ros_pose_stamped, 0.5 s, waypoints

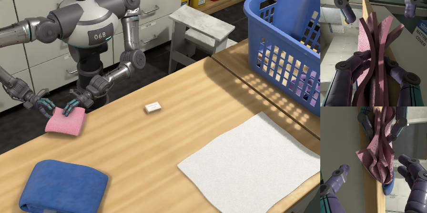R 230 -292 5, 95 29 -14, 13 4 99, 60, tips 0 -36 96, 8 35 97, -8 35 97. L 276 -254 13, 24 -96 -15, -4 15 -99, 9, tips 0 14 96, 8 -6 97, -8 -7 98. Camera 1234 -649 1076, -53 46 -71, 61 79 5
right_pose: {position: {x: 0.2301, y: -0.2919, z: 0.0048}, orientation: {x: 0.449, y: 0.606, z: 0.530, w: 0.388}}
right_gripper: {position: 0.0596}
right_thumb: {thumb_x: 0.0000, thumb_y: -0.0360, thumb_z: 0.0957}
right_index: {index_x: 0.0076, index_y: 0.0349, index_z: 0.0967}
right_middle: {middle_x: -0.0076, middle_y: 0.0348, middle_z: 0.0965}
left_pose: {position: {x: 0.2761, y: -0.2538, z: 0.0127}, orientation: {x: -0.092, y: 0.753, z: -0.647, w: 0.079}}
left_gripper: {position: 0.0094}
left_thumb: {thumb_x: 0.0000, thumb_y: 0.0143, thumb_z: 0.0964}
left_index: {index_x: 0.0076, index_y: -0.0061, index_z: 0.0974}
left_middle: {middle_x: -0.0076, middle_y: -0.0065, middle_z: 0.0983}

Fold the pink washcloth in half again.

right_pose: {position: {x: 0.2522, y: -0.2863, z: 0.0068}, orientation: {x: 0.449, y: 0.606, z: 0.530, w: 0.388}}
right_gripper: {position: 0.0600}
right_thumb: {thumb_x: 0.0000, thumb_y: -0.0362, thumb_z: 0.0957}
right_index: {index_x: 0.0076, index_y: 0.0352, index_z: 0.0967}
right_middle: {middle_x: -0.0076, middle_y: 0.0351, middle_z: 0.0965}
left_pose: {position: {x: 0.2760, y: -0.2537, z: 0.0129}, orientation: {x: -0.092, y: 0.753, z: -0.647, w: 0.079}}
left_gripper: {position: 0.0005}
left_thumb: {thumb_x: 0.0000, thumb_y: -0.0042, thumb_z: 0.0878}
left_index: {index_x: 0.0076, index_y: 0.0090, index_z: 0.0899}
left_middle: {middle_x: -0.0076, middle_y: 0.0093, middle_z: 0.0903}
